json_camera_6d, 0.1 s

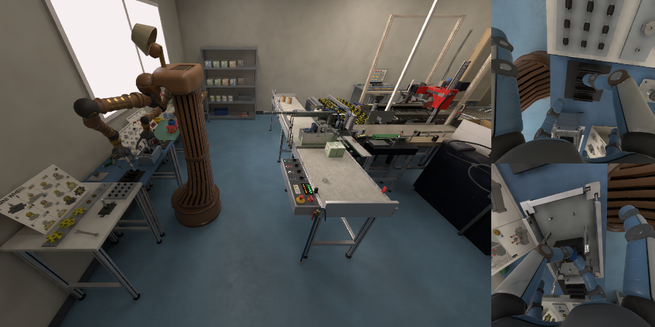R -1008 -177 1905, -12 85 51, 57 48 -67, 8, tips 0 -14 178, 116 0 177, 0 14 178, -116 0 177. L -1006 12 1541, 0 82 58, -61 46 -65, 59, tips 0 40 179, 140 0 163, 0 -39 179, -145 0 159. Base. Camera 1101, 0 -82 -58
{"right": {"position": [-1.008, -0.177, 1.905], "rotation": [0.814, -0.205, 0.543, 0.567, 0.479, -0.670], "gripper": 0.008, "thumb": [0.000, -0.014, 0.178], "index": [0.116, 0.000, 0.177], "middle": [0.000, 0.014, 0.178], "ring": [-0.116, 0.000, 0.177]}, "left": {"position": [-1.006, 0.012, 1.541], "rotation": [0.795, 0.351, -0.495, -0.607, 0.459, -0.649], "gripper": 0.059, "thumb": [0.000, 0.040, 0.179], "index": [0.140, 0.000, 0.163], "middle": [0.000, -0.039, 0.179], "ring": [-0.145, 0.000, 0.159]}, "base": [0.000, 0.000, 0.000]}

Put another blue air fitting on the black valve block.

{"right": {"position": [-1.008, -0.173, 1.909], "rotation": [0.813, -0.205, 0.545, 0.567, 0.487, -0.664], "gripper": 0.000, "thumb": [0.000, 0.012, 0.161], "index": [0.116, 0.000, 0.177], "middle": [0.000, -0.022, 0.150], "ring": [-0.115, 0.000, 0.177]}, "left": {"position": [-1.006, 0.013, 1.541], "rotation": [0.795, 0.352, -0.494, -0.607, 0.459, -0.649], "gripper": 0.059, "thumb": [0.000, 0.039, 0.179], "index": [0.146, 0.000, 0.157], "middle": [0.000, -0.039, 0.179], "ring": [-0.146, 0.000, 0.158]}, "base": [0.000, 0.000, 0.000]}
